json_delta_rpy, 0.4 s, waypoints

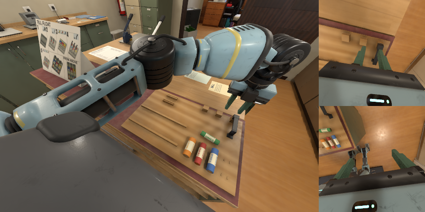R 322 -288 257, 0 0 -100, 0 -100 0, 110. L 573 -68 81, -1 0 -100, 1 -100 0, 35. Base. Head 32 49. Camera 190 41 400, 56 35 -75, 52 -85 0

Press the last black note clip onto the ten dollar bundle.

{"right": {"position": {"x": 0.1, "y": 0.2, "z": 0.0}}, "left": {"position": {"x": 3.4, "y": -28.1, "z": -13.1}, "rotation": {"roll": -0.2, "pitch": -0.4, "yaw": -0.1}}, "base": {"forward": -0.3, "left": 0.2, "turn_left": 0.0}, "head": {"pan": -0.1, "tilt": 0.0}}
